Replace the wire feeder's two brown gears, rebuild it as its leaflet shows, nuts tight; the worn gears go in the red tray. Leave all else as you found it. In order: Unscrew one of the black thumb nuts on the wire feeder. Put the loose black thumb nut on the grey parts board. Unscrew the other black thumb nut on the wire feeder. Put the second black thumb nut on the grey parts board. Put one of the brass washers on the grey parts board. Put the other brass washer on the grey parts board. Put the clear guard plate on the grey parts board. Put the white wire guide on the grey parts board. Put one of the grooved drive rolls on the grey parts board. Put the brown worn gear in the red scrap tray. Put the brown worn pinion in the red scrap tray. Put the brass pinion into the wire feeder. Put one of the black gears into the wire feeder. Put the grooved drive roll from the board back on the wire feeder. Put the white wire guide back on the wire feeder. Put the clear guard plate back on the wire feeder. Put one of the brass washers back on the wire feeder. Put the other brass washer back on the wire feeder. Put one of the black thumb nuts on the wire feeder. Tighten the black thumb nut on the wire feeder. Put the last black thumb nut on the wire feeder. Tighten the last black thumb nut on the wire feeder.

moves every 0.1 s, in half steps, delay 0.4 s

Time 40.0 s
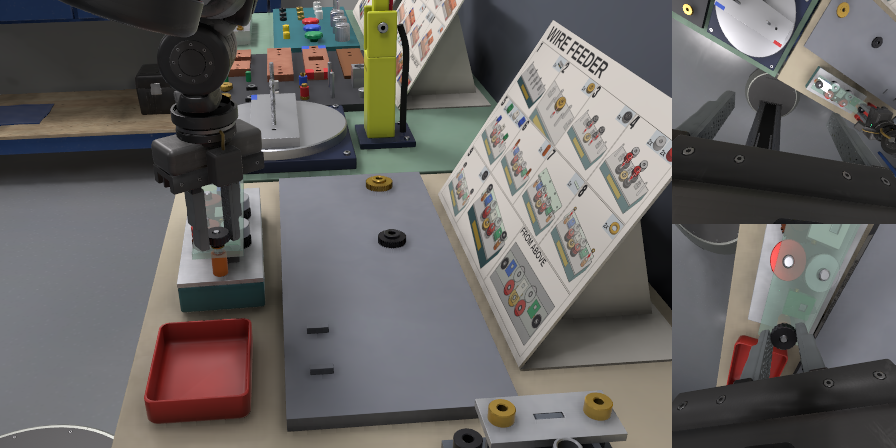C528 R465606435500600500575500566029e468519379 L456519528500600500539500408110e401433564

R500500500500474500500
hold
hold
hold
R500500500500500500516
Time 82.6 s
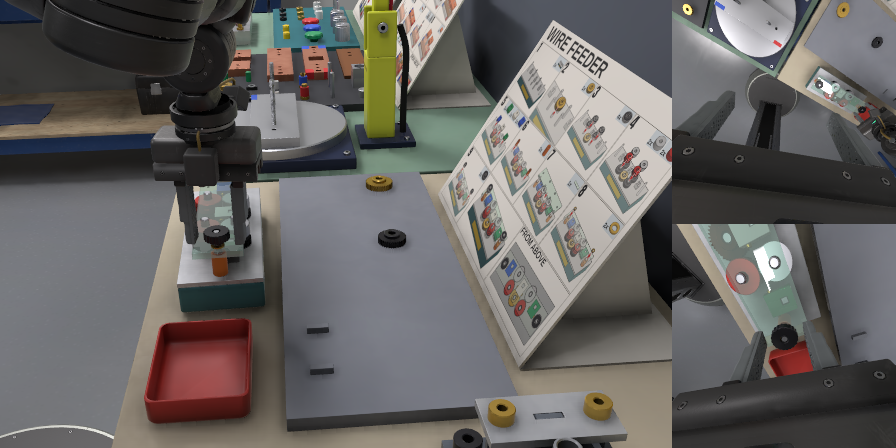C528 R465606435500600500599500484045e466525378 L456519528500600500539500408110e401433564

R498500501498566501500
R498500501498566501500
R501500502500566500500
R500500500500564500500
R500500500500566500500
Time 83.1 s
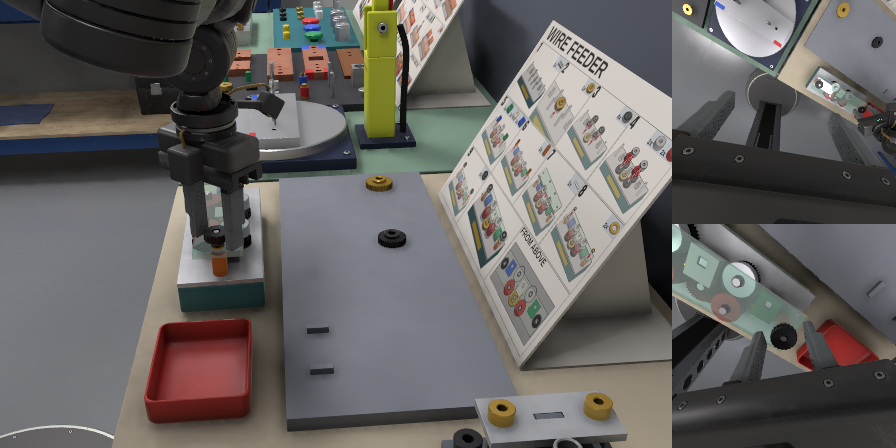C528 R465606435499600500574501433045e466525378 L456519528500600500539500408110e401433564

R500500500500566500500
R500500500499566498500
R500498500499564498500
R498498501500564500500
R500500500500564500500
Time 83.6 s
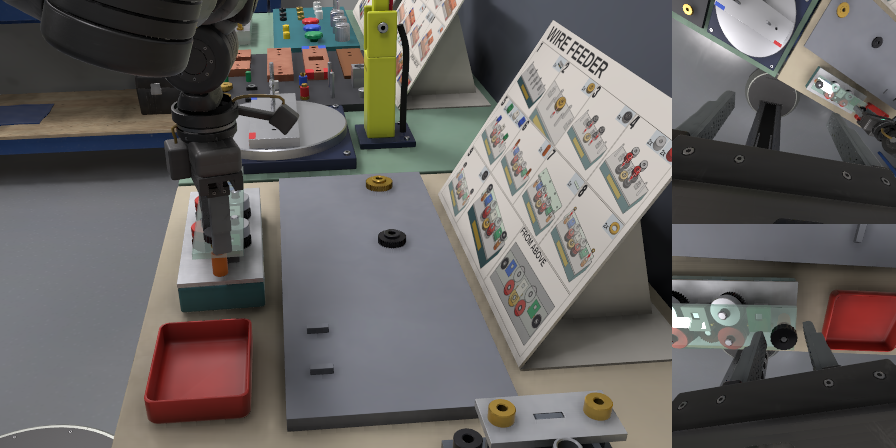C528 R465606436499600500524500403045e466525378 L456519528500600500539500408110e401433564

R500500500500566500500
R501500502500558500500
R498500501500536500500
R498500501500514500500
hold
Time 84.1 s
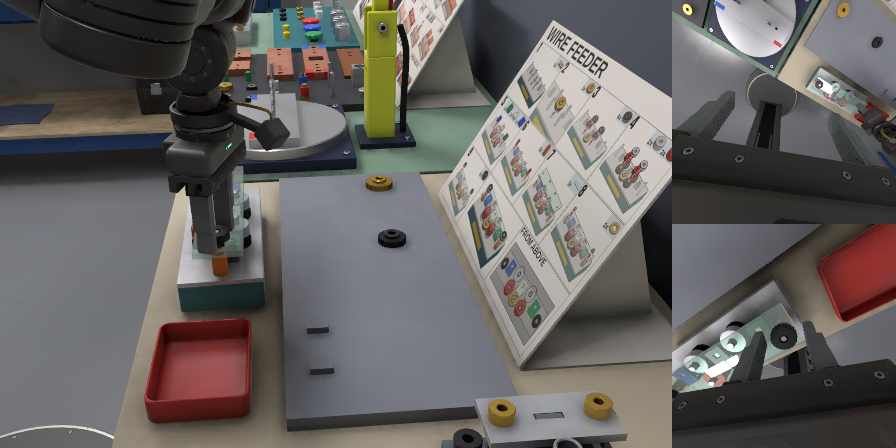C528 R465606435500600500467500406045e465525377 L456519528500600500539500408110e401433564

hold
hold
hold
hold
R501500502500500500497
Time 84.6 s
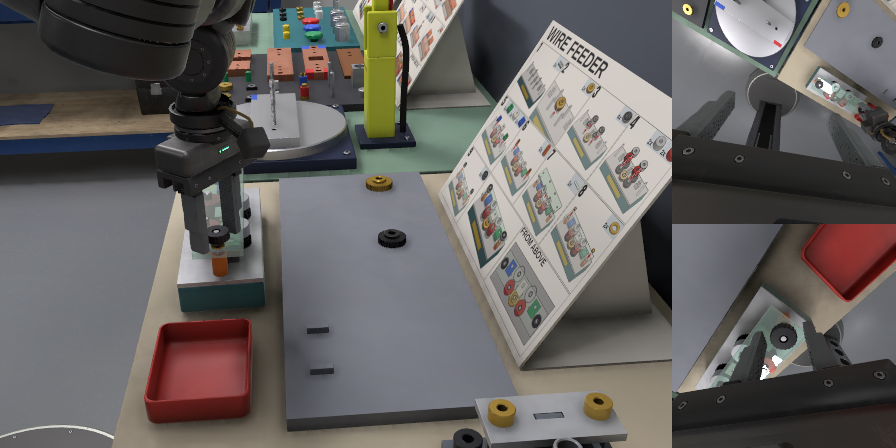C528 R464606436500600500447500415045e465525377 L456519528500600500539500408110e401433564

hold
R500498500
R500498500500500500497
hold
R500500500500500500497
hold
R500500500500500500497
hold
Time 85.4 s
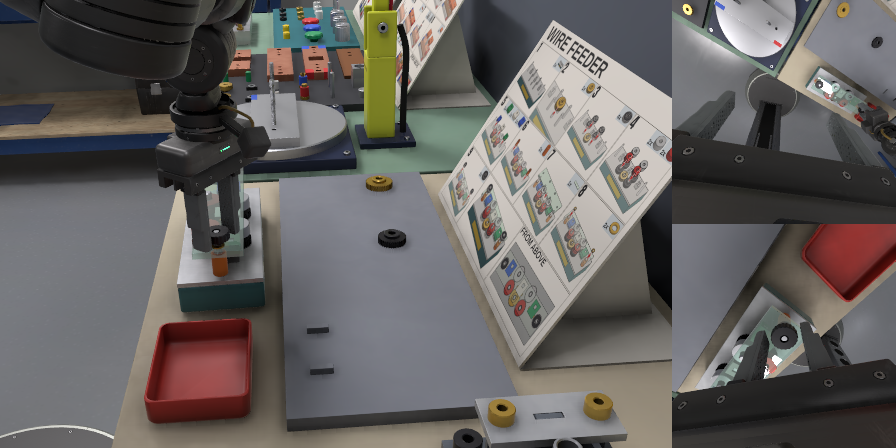C528 R465606436500600500447500415039e465525378 L456519528500600500539500408110e401433564

R500500500500500500497
hold
R500500500500500500497
hold
R500500500500500500497
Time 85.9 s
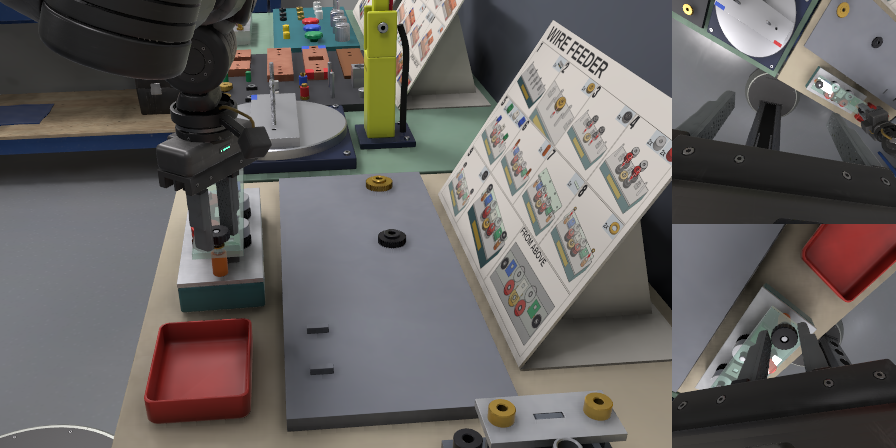C528 R465606436500600500447500415030e465525377 L456519528500600500539500408110e401433564

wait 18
R500500500500492500500
R500500500500464500500
R500500500500434500500
R500500500500418500500
R500500500500416500500
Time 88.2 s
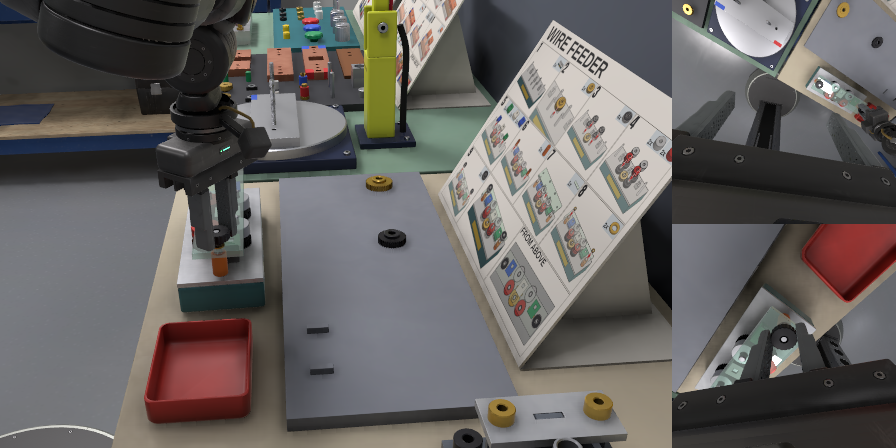C528 R465606435500600500449500414029e465525377 L456519528500600500539500408110e401433564

R500500500500416500500
R500500500500416500500
R500500500500414500500
R500500500500414500500
R500500500500416500500
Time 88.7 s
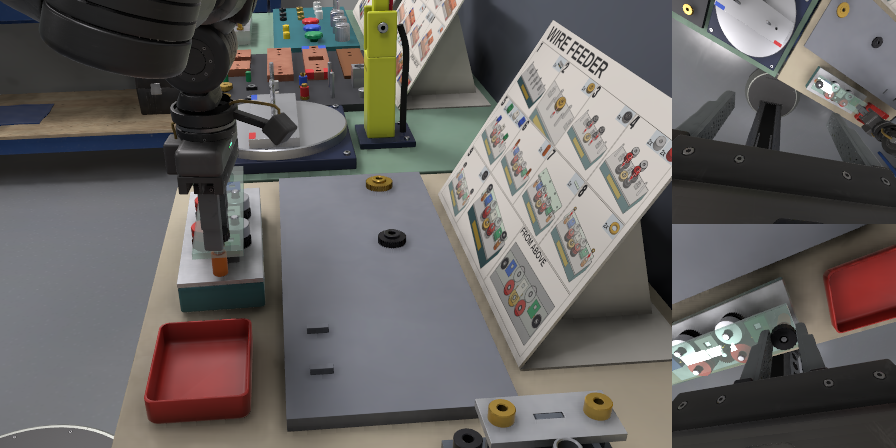C528 R465606436499600500512500401029e466525378 L456519528500600500539500408110e401433564

R500500500500416500500
R500500500500416500500
R498500501500416500500
R498500501500416500500
R498500501500416500500
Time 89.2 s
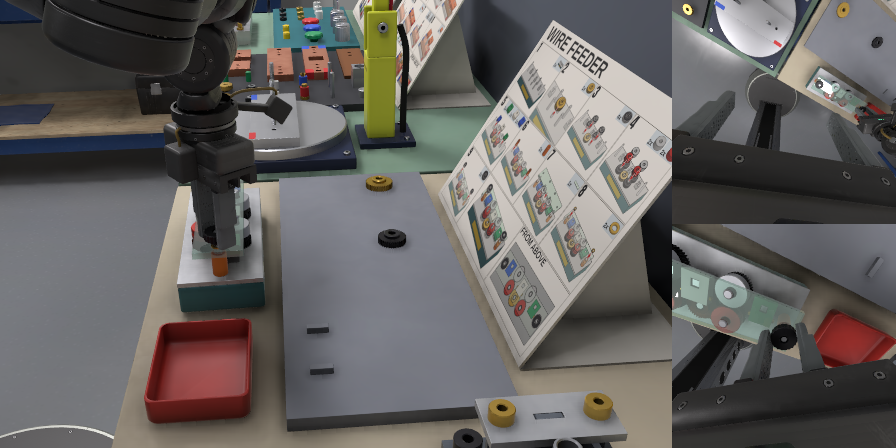C528 R465606436500600500577500436029e466525378 L456519528500600500539500408110e401433564

R501500502500416500500
R501500502500416500500
R500500500500416500500
R500500500500416500500
R500500500500416500500
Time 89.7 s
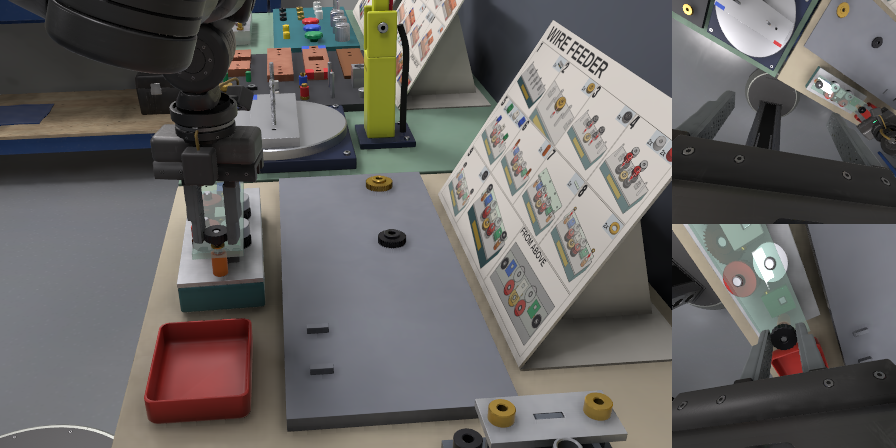C528 R465606436500600499600500506029e466524378 L456519528500600500539500408110e401433564

R500500500500416500500
R500500500500424500500
R500500500500452500500
hold
hold
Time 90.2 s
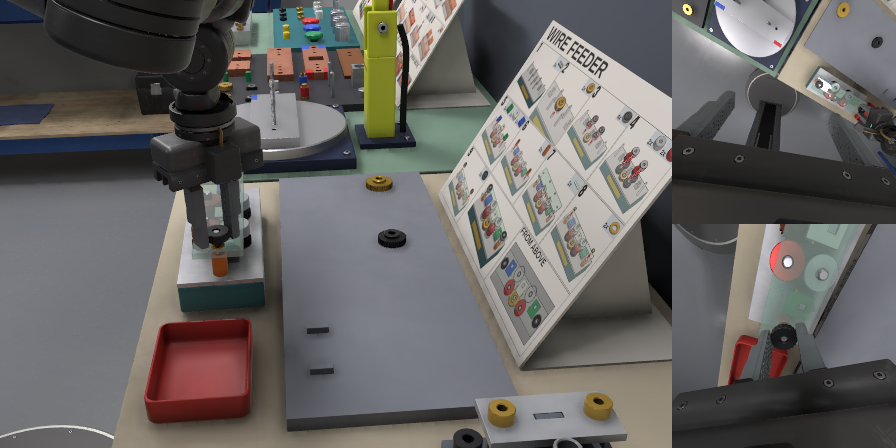C528 R465606436500600500569500572029e466525378 L456519528500600500539500408110e401433564

R500500500500500500500
hold
R500498500
hold
R500500500
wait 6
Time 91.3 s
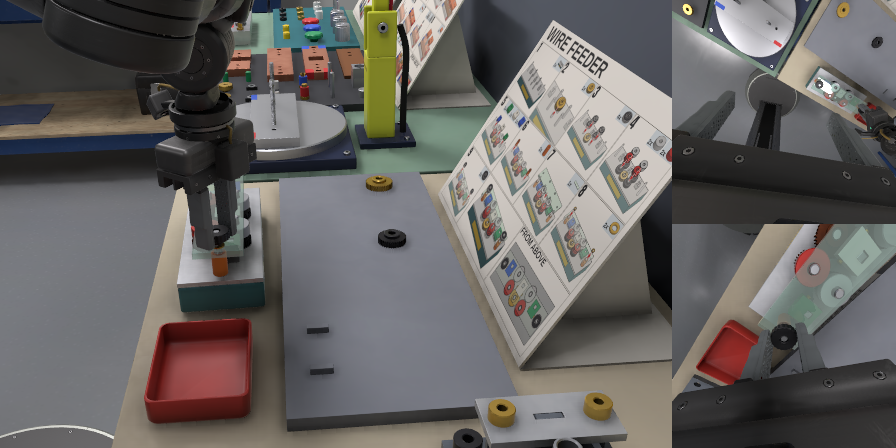C528 R465606436501600500552500585029e466524378 L456519528500600500539500408110e401433564

hold
hold
hold
hold
hold
hold
hold
hold
hold
hold
R500500500500500500516
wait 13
R500500500500510500500
R500500500500534500500
R500500500500554500500
R498500501500564500500
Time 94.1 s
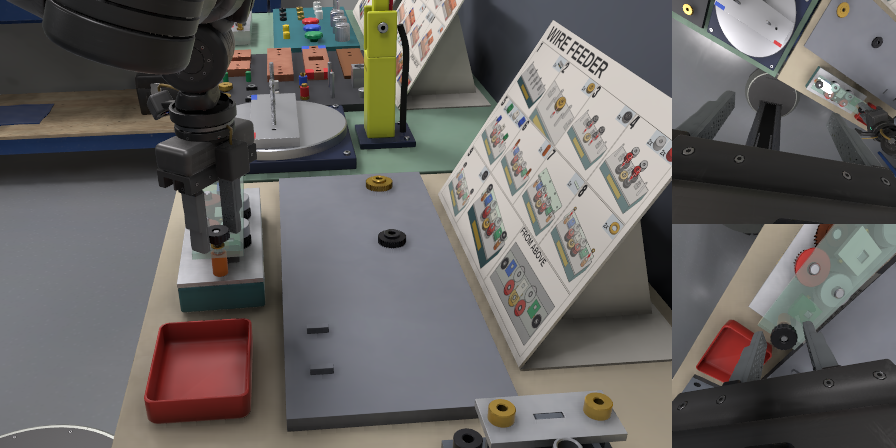C528 R465606435500600500552500585045e466524378 L456519528500600500539500408110e401433564

R498498501500564500500
R498498501500566500500
R500500500500564500500
R500500500500566500500
R500500500500566500500
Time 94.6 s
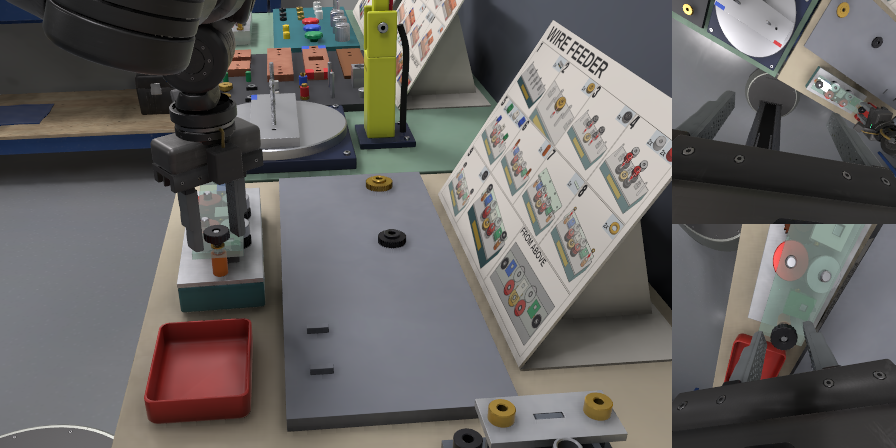C528 R464606435500600500584500555045e466525378 L456519528500600500539500408110e401433564

R500500500500566500500
R500500500500564500500
R500500500500564500500
R500500500500566500500
R498500501500566500500
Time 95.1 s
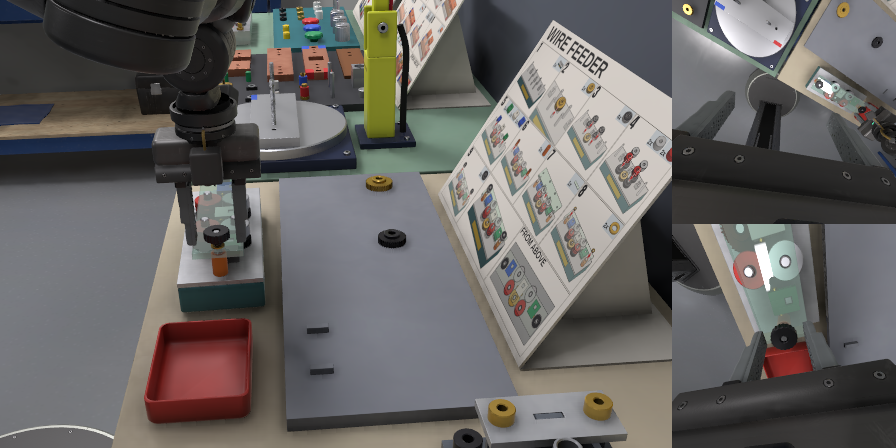C528 R465606435500600500600500499045e466525378 L456519528500600500539500408110e401433564

R498498501500564500500
R498498501498566501500
R501500502498566501500
R501500502500564500500
R500500500500564500500
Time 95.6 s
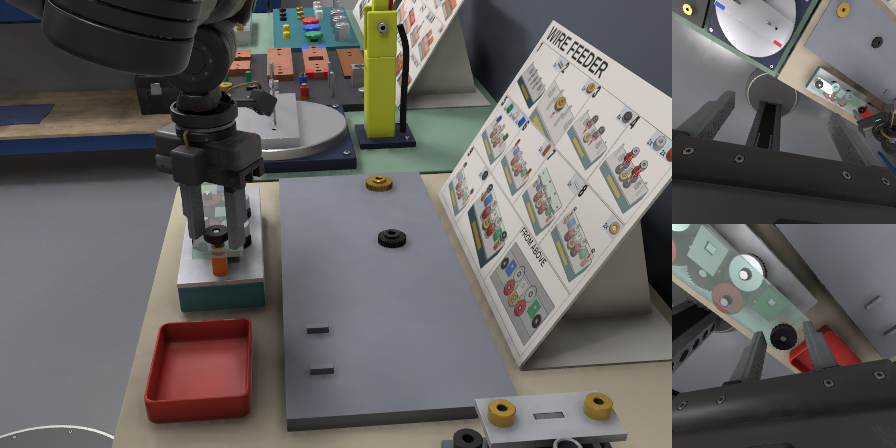C528 R464606435500600500583500445045e466525378 L456519528500600500539500408110e401433564

R500500500500564500500
R500500500499566498500
R500500500499566498500
R498498501500564500500
R498498501500564500500
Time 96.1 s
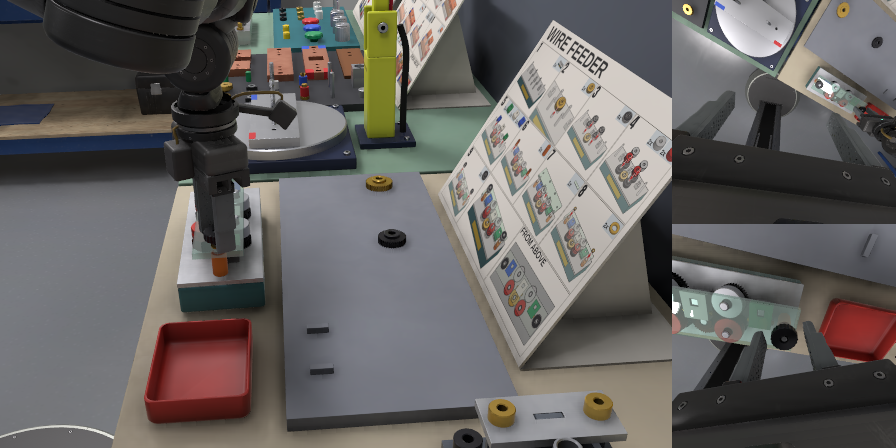C528 R465606436499600500539500408045e466525378 L456519528500600500539500408110e401433564

R498500501500566500500
R500500500500566500500
R500500500500566500500
R500500500500554500500
R500500500500530500500
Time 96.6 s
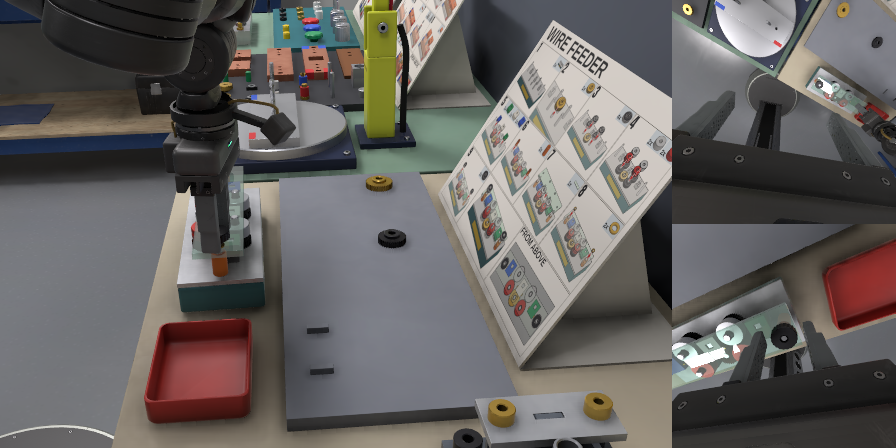C528 R464606436499600500482500402045e466525378 L456519528500600500539500408110e401433564

R500500500500510500500
hold
hold
hold
hold
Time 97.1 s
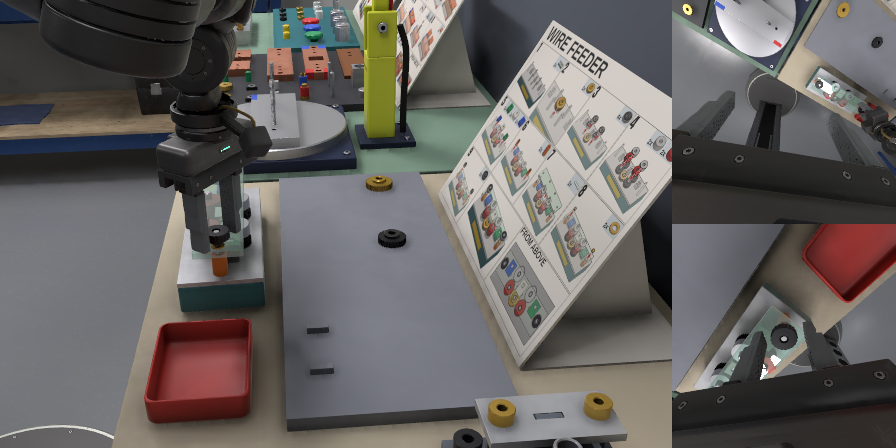C528 R465606436499600500448500415045e465525378 L456519528500600500539500408110e401433564

hold
R500498500500500500497
hold
R500500500
R500500500500500500497
hold
R500500500500500500497
hold
R500500500500500500497
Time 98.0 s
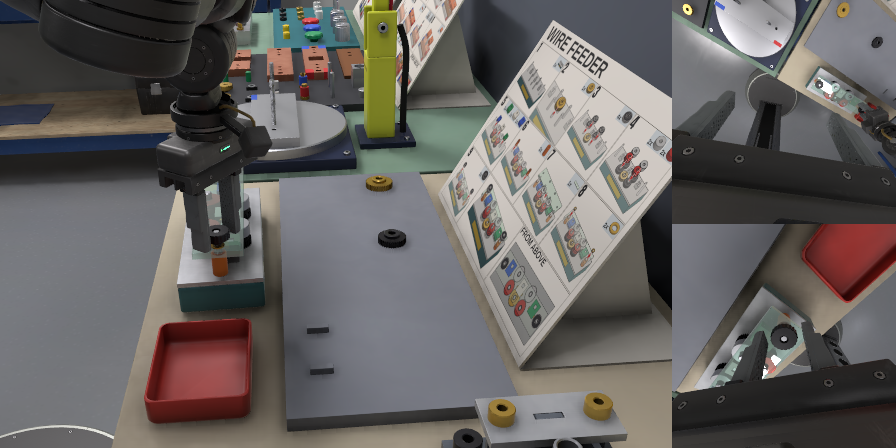C528 R465606435499600500448500415039e465525377 L456519528500600500539500408110e401433564

hold
R498500501500500500497
hold
R500500500500500500497
hold
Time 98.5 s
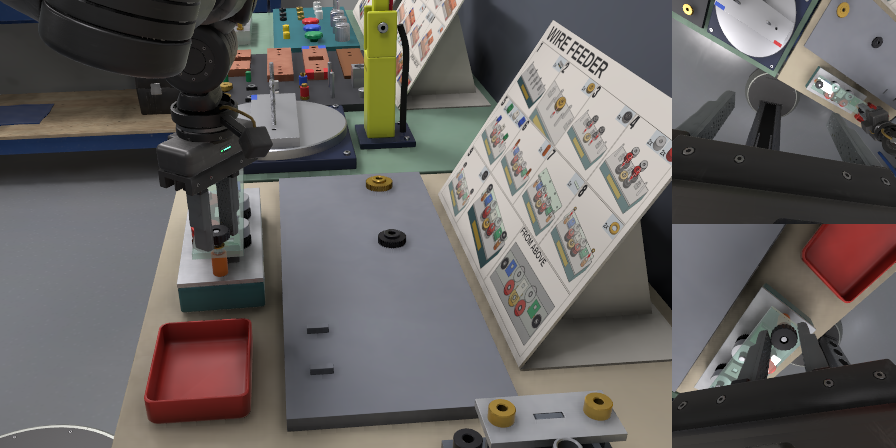C528 R465606435499600500448500415033e465525377 L456519528500600500539500408110e401433564

R500498500500500500497
hold
hold
hold
hold
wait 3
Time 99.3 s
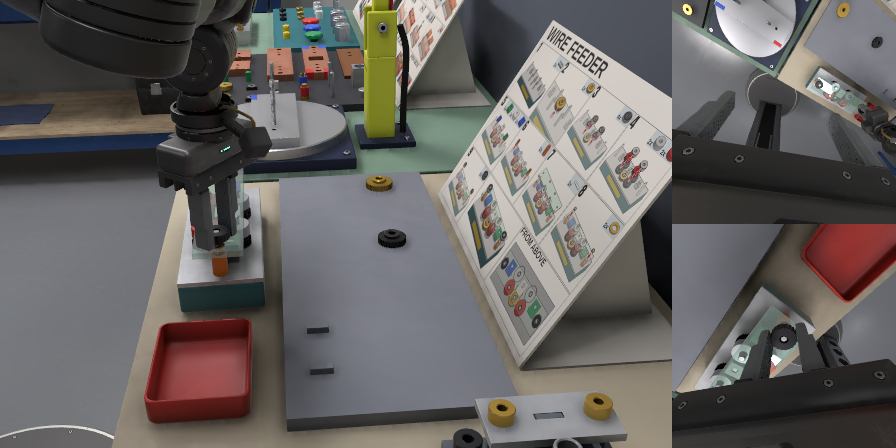C528 R465606436499600500448500415029e465525377 L456519528500600500539500408110e401433564

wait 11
R500498500500488500500
R500498500500458500500
R500498500500430500500
R500498500500416500500
R500498500500416500500
R500498500500416500500
R500498500500416500500
R500498500500416500500
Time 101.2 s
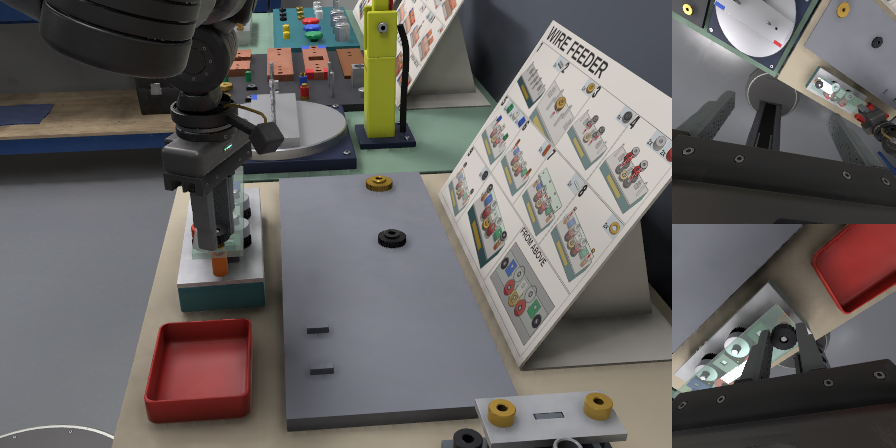C528 R465606436499600500479500402029e466525378 L456519528500600500539500408110e401433564

R500498500500416500500
R500498500500416500500
R500498500500416500500
R500498500500416500500
R500498500500416500500
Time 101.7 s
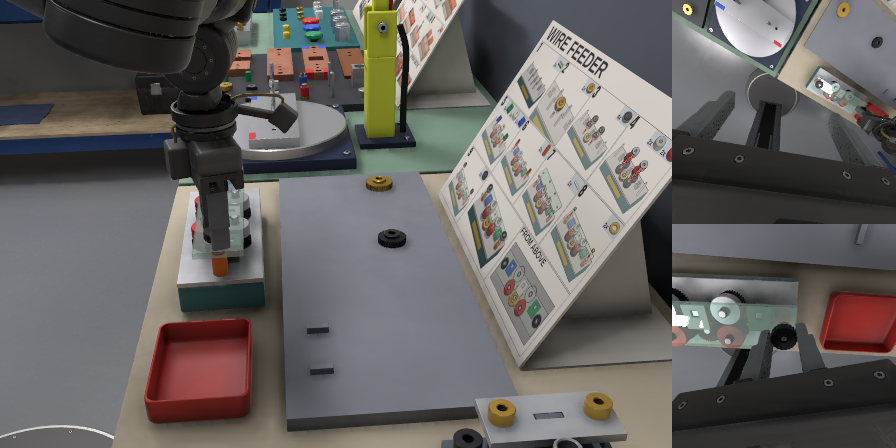C528 R465606436499600499551500414029e466524378 L456519528500600500539500408110e401433564

R500498500500416500500
R500498500500414500500
R500498500500414500500
R500498500500416500500
R500498500500416500500
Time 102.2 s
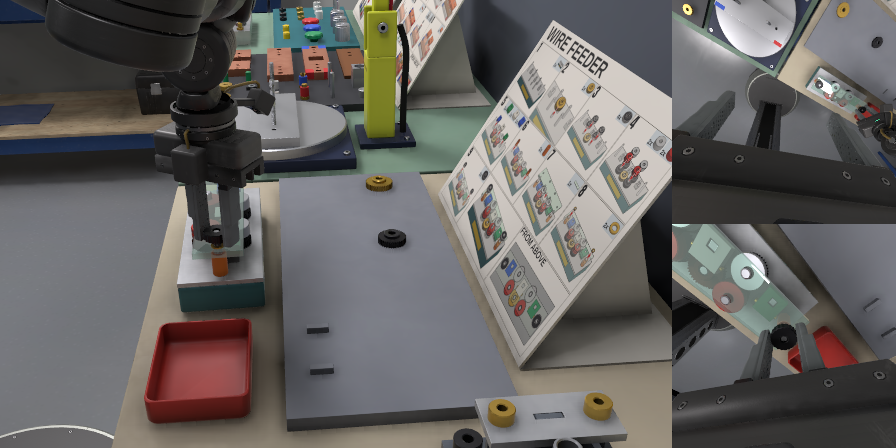C528 R465606435500600499596500471029e466524378 L456519528500600500539500408110e401433564

R500498500500416500500
R500498500500416500500
R500498500500416500500
R500498500500428500500
R500498500500458500500
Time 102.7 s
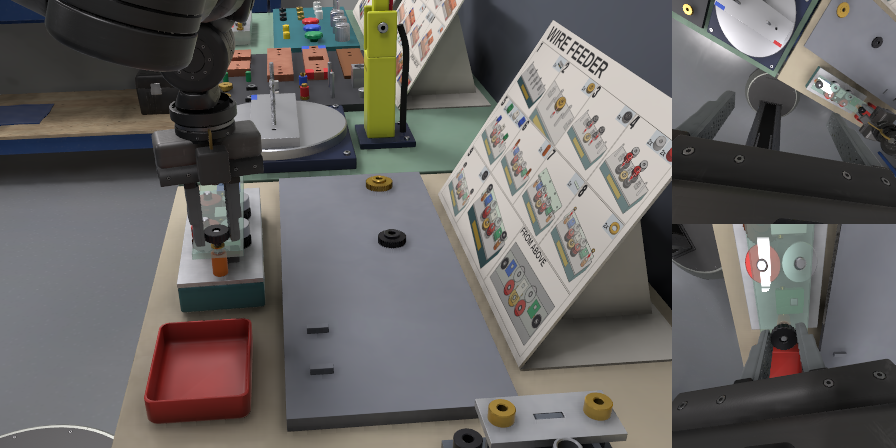C528 R465606435501600499589500545029e466524378 L456519528500600500539500408110e401433564

hold
hold
R500500500500500500500
hold
R500498500
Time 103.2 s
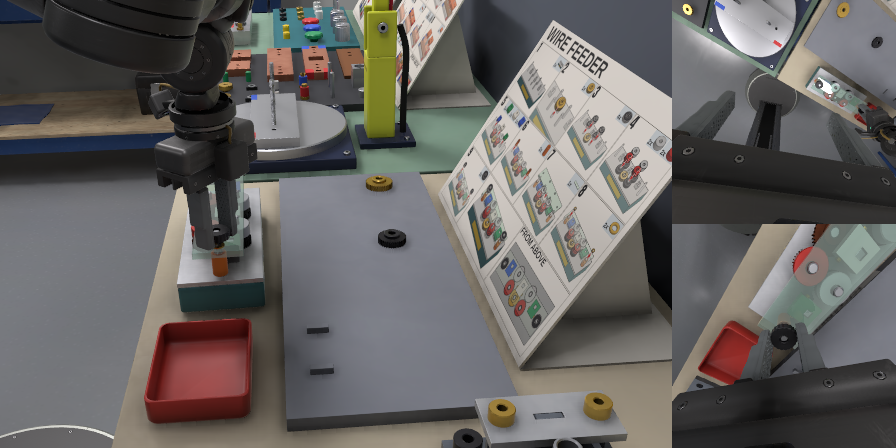C528 R465606435501600500552500585029e466524378 L456519528500600500539500408110e401433564

Re503490501
R500500500e500500500
hold
hold
hold
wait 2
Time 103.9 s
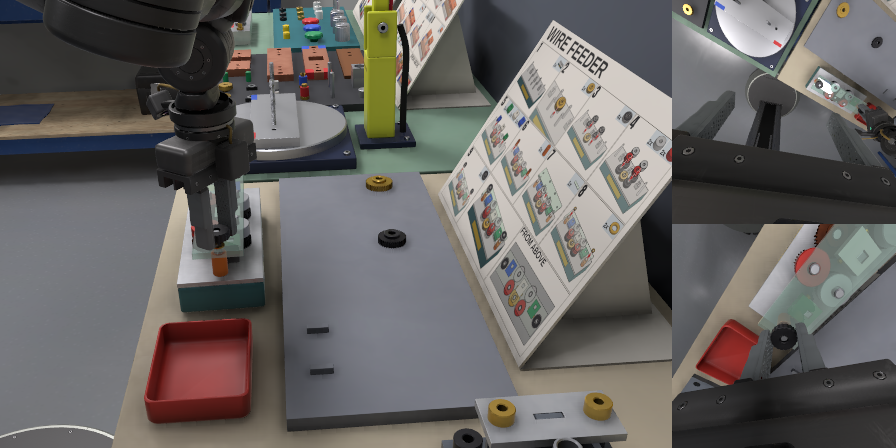C528 R465606435501600500552500585029e466524378 L456519528500600500539500408110e401433564

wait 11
R500500500500500500516e503492501
hold
hold
hold
hold
hold
hold
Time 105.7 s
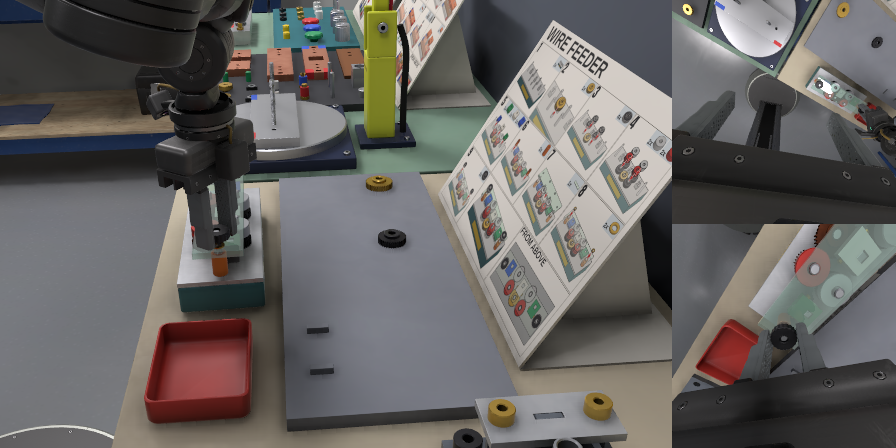C528 R465606435501600500552500585043e466523378 L456519528500600500539500408110e401433564

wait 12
R498500501500500500497
hold
hold
R500500500500500500497
hold
R500498500500500500497
hold
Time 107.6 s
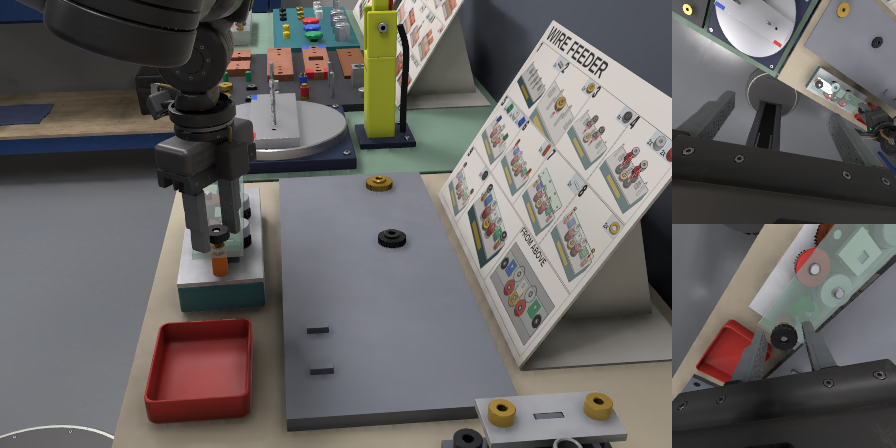C528 R464606435501600500552500585042e466523378 L456519528500600500539500408110e401433564

R500500500500500500497
hold
R500500500500500500497
hold
R500500500500500500497
